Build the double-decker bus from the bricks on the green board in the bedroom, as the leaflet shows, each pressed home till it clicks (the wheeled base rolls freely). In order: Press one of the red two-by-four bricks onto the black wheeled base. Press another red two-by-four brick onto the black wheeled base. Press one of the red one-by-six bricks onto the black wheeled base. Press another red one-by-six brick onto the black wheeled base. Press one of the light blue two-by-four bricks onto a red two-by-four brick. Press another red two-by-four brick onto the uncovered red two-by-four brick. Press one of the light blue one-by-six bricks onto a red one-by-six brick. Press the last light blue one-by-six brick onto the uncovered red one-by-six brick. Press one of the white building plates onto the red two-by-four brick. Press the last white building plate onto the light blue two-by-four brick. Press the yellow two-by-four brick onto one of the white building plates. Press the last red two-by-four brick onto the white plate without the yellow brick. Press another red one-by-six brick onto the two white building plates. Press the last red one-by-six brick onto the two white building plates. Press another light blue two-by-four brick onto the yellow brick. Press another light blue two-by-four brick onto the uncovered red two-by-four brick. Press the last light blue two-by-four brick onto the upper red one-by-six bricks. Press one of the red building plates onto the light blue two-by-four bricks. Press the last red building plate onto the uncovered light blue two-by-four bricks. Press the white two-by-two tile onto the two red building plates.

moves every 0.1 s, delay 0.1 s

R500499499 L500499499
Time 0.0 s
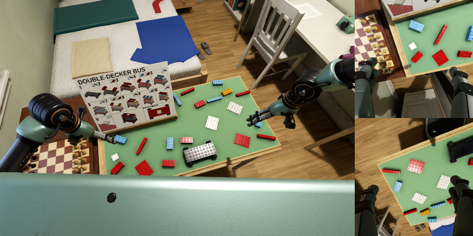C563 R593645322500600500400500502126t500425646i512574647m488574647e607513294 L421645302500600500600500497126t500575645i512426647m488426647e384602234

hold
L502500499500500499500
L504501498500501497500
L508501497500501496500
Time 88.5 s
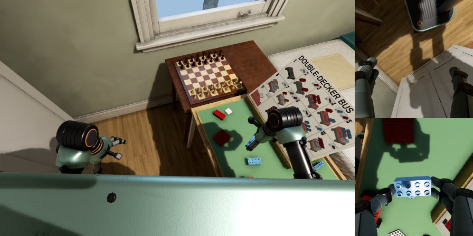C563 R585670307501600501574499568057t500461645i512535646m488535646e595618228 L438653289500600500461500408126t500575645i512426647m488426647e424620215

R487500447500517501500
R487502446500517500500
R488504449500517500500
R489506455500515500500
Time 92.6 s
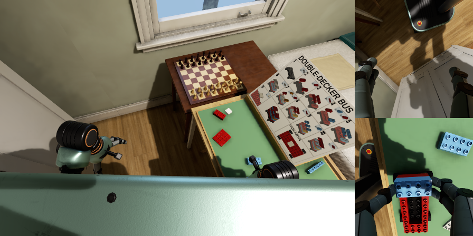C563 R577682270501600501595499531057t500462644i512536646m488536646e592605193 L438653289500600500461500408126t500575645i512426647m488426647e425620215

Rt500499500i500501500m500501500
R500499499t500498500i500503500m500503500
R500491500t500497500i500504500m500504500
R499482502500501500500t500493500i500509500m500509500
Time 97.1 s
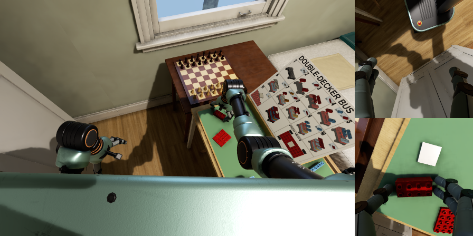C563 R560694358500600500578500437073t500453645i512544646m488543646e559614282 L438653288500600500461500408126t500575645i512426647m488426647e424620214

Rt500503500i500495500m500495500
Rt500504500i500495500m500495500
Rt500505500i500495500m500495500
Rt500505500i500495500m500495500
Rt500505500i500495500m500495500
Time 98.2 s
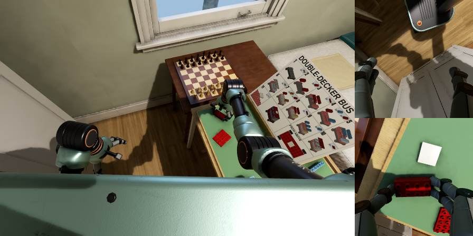C563 R560694358500600500578500437057t500461645i512535647m488535647e559614282 L438653288500600500461500408126t500575645i512426647m488426647e424620214

Rt500533490
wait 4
R500498499
R500490499
R500480497
R501468491500496500500
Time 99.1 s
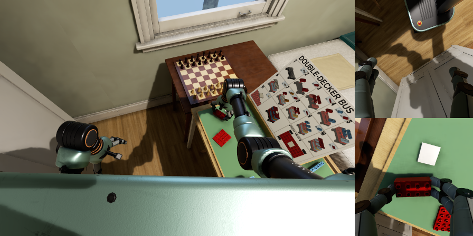C563 R560691358500600500578500437057t500461645i512535647m488535647e559614281 L438653288500600500461500408126t500575645i512426647m488426647e424620214

R502460483500492500500
R504460473500487500500
R505467465500484500500
R506474459499481500500
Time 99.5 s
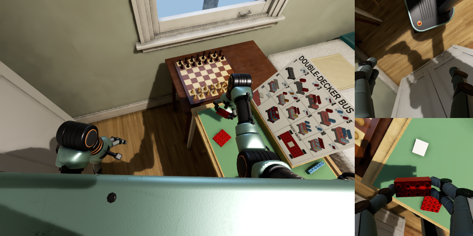C563 R561675349500600501587500450057t500461645i512535647m488535647e559620269 L438653288500600500461500408126t500575645i512426647m488426647e424620214

R506480458499480500500
R506486457499479500500
R506489456499478500500
R506492456499478500500
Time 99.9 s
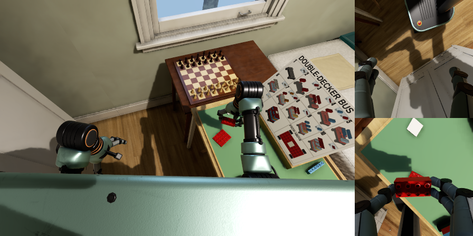C563 R563669334500600501597500474057t500461645i512535647m488535647e561624257 L438653288500600500461500408126t500575645i512426647m488426647e424620214

R506493456500478499500
R506495456500479499500
R506497455499479500500
R506499456499479500500
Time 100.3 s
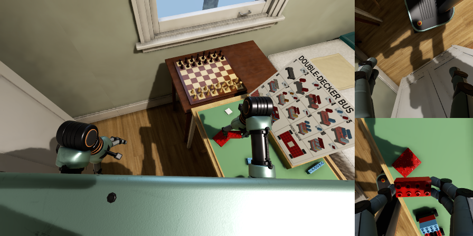C563 R565667316501600501600499504057t500461645i512535647m488535647e563626240 L438653289500600500461500408126t500575645i512426647m488426647e424620215

R506500455500478500500
R506501456500478500500
R506503456499479500500
R505505460499481500500
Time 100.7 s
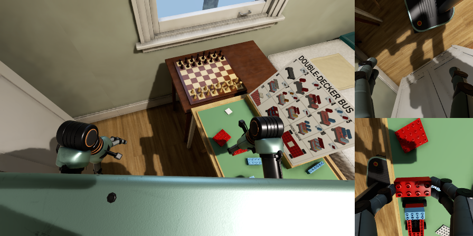C563 R568667298501600501594499535057t500461645i512535647m488535647e570624222 L438653289500600500461500408126t500575645i512426647m488426647e424620215

R504507467500484500500
R503508478500489500500
R502508486499494500500
R501505495
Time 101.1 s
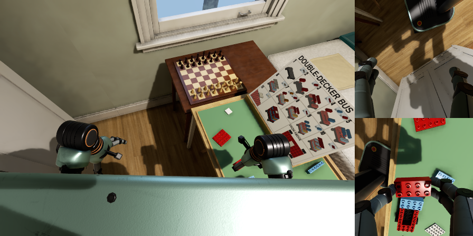C563 R569670286501600500584499554057t500461645i512535647m488535647e576618207 L438653289500600500461500408126t500575645i512426647m488426647e424620215

R500502498500499500500
hold
hold
B499500499
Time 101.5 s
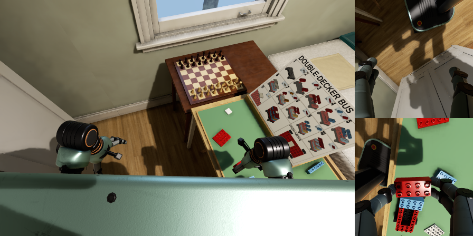C563 R569671285501600500584499555057t500461645i512535647m488535647e576618206 L438653289500600500461500408126t500575645i512426647m488426647e424620215

B493498490
B480494473
B466491454
B457489442
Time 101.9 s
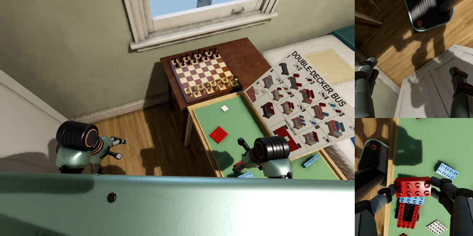C563 R570671284501600500584499554057t500461645i512535647m488535647e577618203 L438653287500600499461499408126t500575645i512426647m488426647e425620211

B454488437
B458489442
B466491453
B480495472
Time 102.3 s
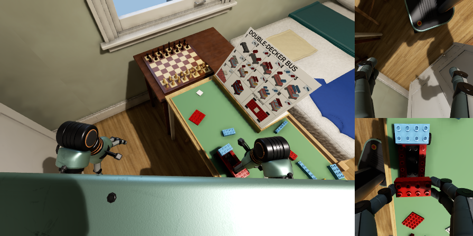C562 R569671286500600501584499554057t500461645i512535647m488535647e575618209 L437653290500600500461500408126t500575645i512426647m488426647e423620217

hold
hold
hold
hold
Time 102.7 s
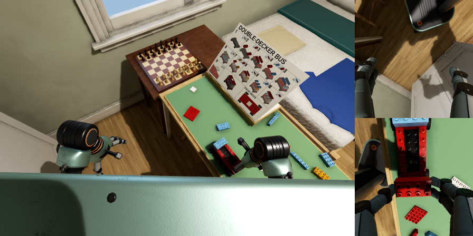C563 R569671286501600501584499554057t500461645i512535647m488535647e577618206 L438653289500600500461500408126t500575645i512426647m488426647e425620215

hold
hold
hold
hold
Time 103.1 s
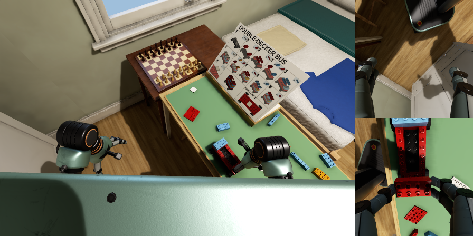C562 R569671286501600501584499554057t500461645i512535647m488535647e576618207 L438653289500600500461500408126t500575645i512426647m488426647e424620215

hold
R500514499
R501526498500499500500
R501523497
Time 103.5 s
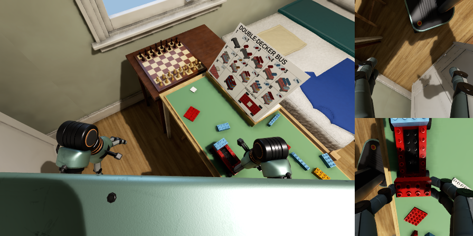C563 R569676285501600500584499555057t500461645i512535647m488535647e575618206 L438653289500600500461500408126t500575645i512426647m488426647e424620215

R501510499
R500503499
hold
hold
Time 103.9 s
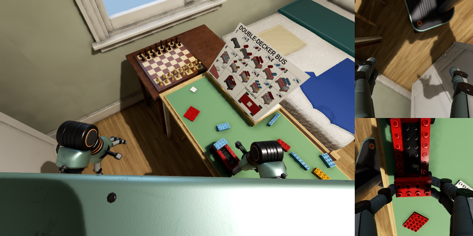C563 R569679285501600500583499555057t500461645i512535647m488535647e574618205 L438653289500600500461500408126t500575645i512426647m488426647e424620215

hold
R500500500
R500501500
R500502500
R500503500
R500503500
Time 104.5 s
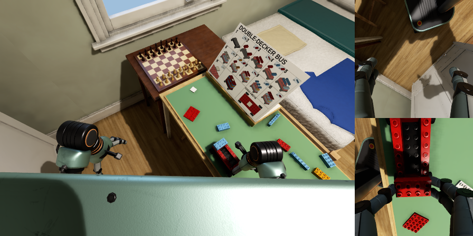C563 R569680285501600500583499555057t500461645i512535647m488535647e574618205 L438653289500600500461500408126t500575645i512426647m488426647e424620215

R500504500
R500506499
R501508499
R501511499
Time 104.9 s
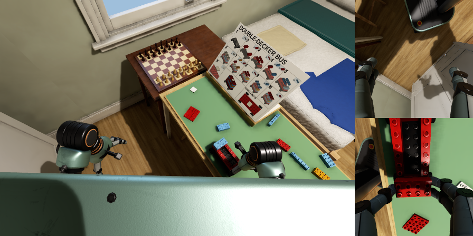C563 R570681285501600501583499555057t500461645i512536646m488535646e574618206 L438653289500600500461500408126t500575645i512426647m488426647e425620215

R501512499
R501512499
R502512498
R502512497
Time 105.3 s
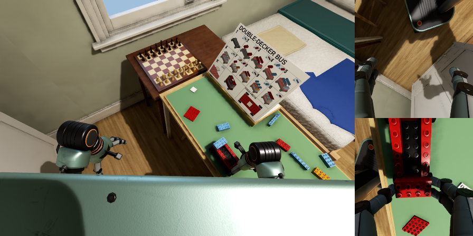C562 R570682286501600502583498555057t500461644i512535646m488535646e574619206 L438653289500600500461500408126t500575645i512426647m488426647e425620215

hold
R502509497
R502506497
R502505498
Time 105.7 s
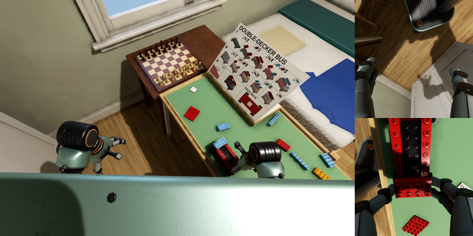C563 R570682286501600501583499555057t500461644i512535646m488535646e574618206 L438653289500600500461500408126t500575645i512426647m488426647e425620215

hold
hold
R501503498t500525495i500480496m500480496
R501501498t500509499i500493499m500493499
R501501499t500499500i500501500m500501500
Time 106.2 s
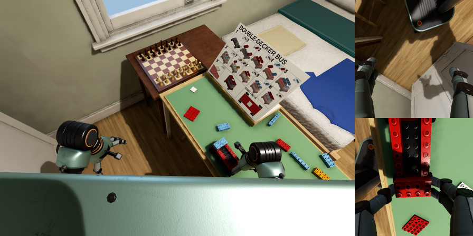C563 R570681285501600501583499555057t500461645i512535646m488535646e574618206 L438653289500600500461500408126t500575645i512426647m488426647e425620215

R500499499t500498500i500502500m500502500
R500491499t500497500i500503500m500503500
R502482500t500497500i500504500m500504500
R515475502t500492500i500509500m500509500
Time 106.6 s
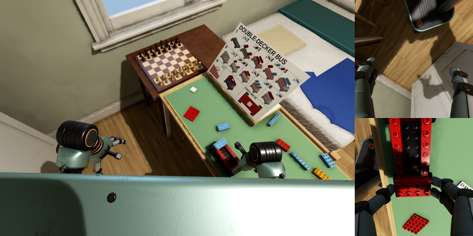C563 R569680285501600500583499555062t500458645i512538646m488537646e574618205 L438653289500600500461500408126t500575645i512426647m488426647e424620215

R529474503t500495500i500508500
R541484504t500497501
R547494505500500501500i500502500
R550501506
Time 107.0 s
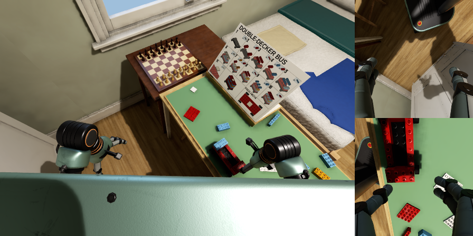C563 R582671286501600501583499555076t500452645i512546646m488545646e606606210 L438653289500600500461500408126t500575645i512426647m488426647e424620215

R554503506t500501500
R558505507
R558506507500500500500
R559507507
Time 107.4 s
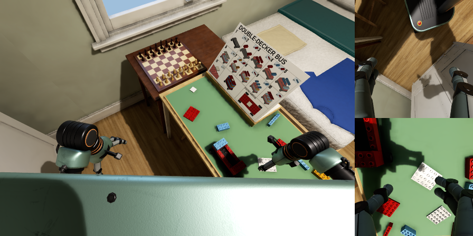C563 R601673288500600500584500555076t500453645i512546646m488546646e625588217 L437653289500600500461500408126t500575645i512426647m488426647e424620215

R558508507
R559509507
R557510507
R555512506
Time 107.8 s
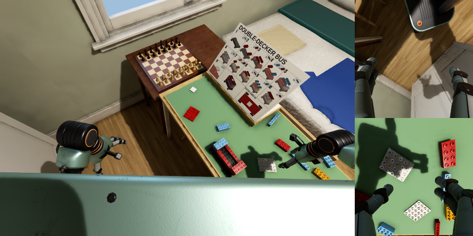C563 R626676291500600500584500555076t500453645i512546646m488546646e633575225 L437653289500600500461500408126t500575645i512426647m488426647e424620215

R547514505
R534514503
R521512502
R510508500
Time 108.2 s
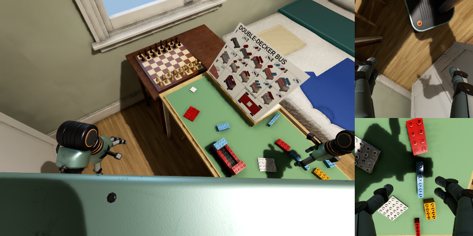C563 R646682294499600500584500555076t500453645i512546646m488546646e630583227 L437653289500600500461500408126t500575645i512426647m488426647e424620215

hold
R500500499
hold
hold
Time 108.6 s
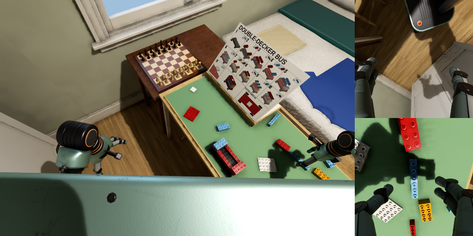C563 R649684294500600500583500555076t500453645i512546646m488546646e628586228 L437653289500600500461500408126t500575645i512426647m488426647e424620215

R499501499t500508500i500491500m500491500
R499504499t500511500i500488500m500488500
R499505500t500512500i500488500m500488500
R499505500t500512500i500488500m500488500
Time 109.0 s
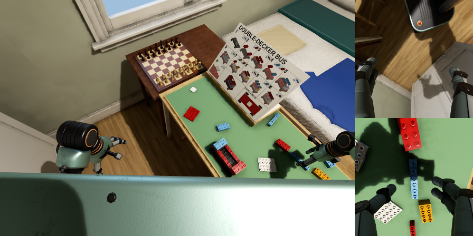C563 R648686294500600500583500555057t500462645i512536646m488536646e627588228 L437653289500600500461500408126t500575645i512426647m488426647e424620215

R500504499t500504500i500497500m500497500
R499505499t500508498i500493499m500493499
R499509500t500503500i500497500m500497500
R499514500t500504500i500495500m500495500
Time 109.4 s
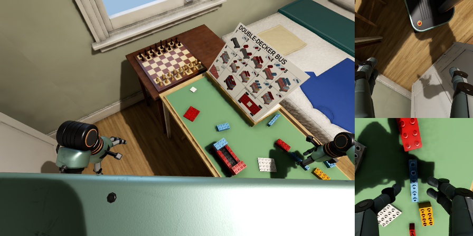C563 R649689294500600500583500555041t500471645i512529646m488529646e625591229 L437653289500600500461500408126t500575645i512426647m488426647e424620215

R499513499t500504500m500496500
R499509499t500516495i500488497m500487497
R500504499t500503500i500497500m500498500
Rt500497502i500501501m500501501
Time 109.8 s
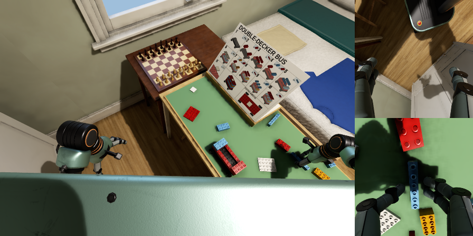C563 R649693294500600500583500555026t500479643i512523645m488522645e623595230 L437653289500600500461500408126t500575645i512426647m488426647e424620215

R499499500t500492503
Ri500503501
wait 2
R499498499
hold
